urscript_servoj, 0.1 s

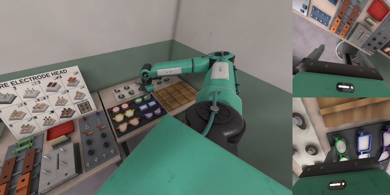R joints 76 82 -92 109 -98 76 -41, 469 -493 26, 0 0 -100, -94 35 0, 41. L joints 85 51 -59 118 101 -115 68, 478 249 291, 0 0 -100, 0 -100 0, 110. Torso joints 615. Base. Head -49 45. Camera 107 -62 583, 45 -53 -71, -76 -65 0
servoj([1.3189, 1.4307, -1.6028, 1.9082, -1.7040, 1.3214, -0.7158]) # right
rq_move(160) # right
servoj([1.4901, 0.8959, -1.0348, 2.0598, 1.7583, -2.0096, 1.1927]) # left
rq_move(0) # left
set_torso([0.615])
set_base([0.000, 0.000, 0.0000])
set_head([-0.8615, 0.7932])

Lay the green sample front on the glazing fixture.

servoj([1.3188, 1.4321, -1.6027, 1.9086, -1.7031, 1.3218, -0.7169]) # right
rq_move(134) # right
set_base([0.000, 0.000, 0.0001])
